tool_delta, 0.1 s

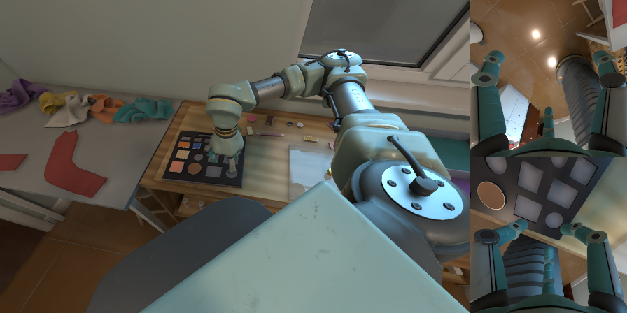R -23 502 335, 0 100 0, 98 0 -22, 55, tips 0 -46 147, 26 15 146, -26 15 147. L -646 257 -23, 1 100 0, 20 0 98, 142, tips 0 82 147, 71 -41 147, -71 -41 147. Base. Head -34 54. Camera 599, 0 81 58, 100 0 0

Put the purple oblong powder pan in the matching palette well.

R521524501500500529506t500507500i507504500m493504500 L500500500 B500500500
